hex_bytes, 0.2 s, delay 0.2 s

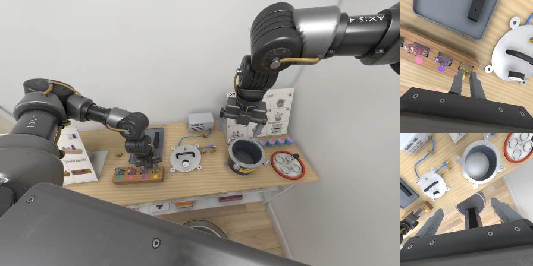R 133 356 308, 0 100 0, 97 0 -25, 110. L -229 618 299, 0 100 5, 97 -1 25, 17. Base. Camera 1490, 0 77 64, 100 0 0

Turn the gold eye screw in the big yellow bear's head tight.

8008008008008008000007FD7FC7F57F080D254D82800800800
